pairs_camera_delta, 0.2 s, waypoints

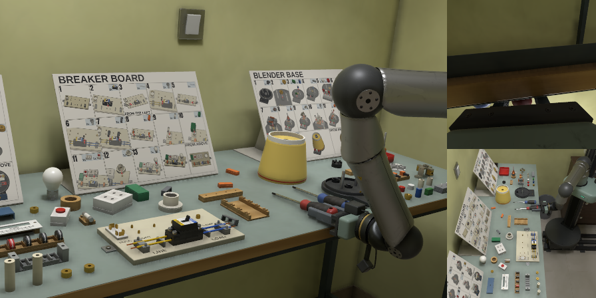R 229 146 1365, -67 -21 72, -74 12 -66, 42. Camera 500, 9 -96 -27

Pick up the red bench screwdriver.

position x=+0 y=+0 z=+0
